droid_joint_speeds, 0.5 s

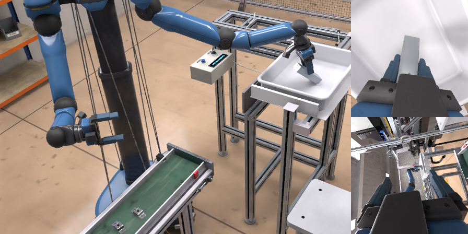R joints -3 25 86 89 -88 22, 578 29 333, 0 100 0, 0 0 -100, 94. L joints 79 56 46 -3 -86 12, 199 903 197, 0 27 -96, 100 3 1, 46. Torso joints 797. Camera 1808 184 1276, -79 4 -61, 13 99 -11

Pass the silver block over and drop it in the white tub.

[0.00, 0.00, 0.00, 0.00, 0.00, 0.00, 0.00, -0.01, -0.10, 0.14, 0.00, -0.05, 0.00, 0.61, 0.000]
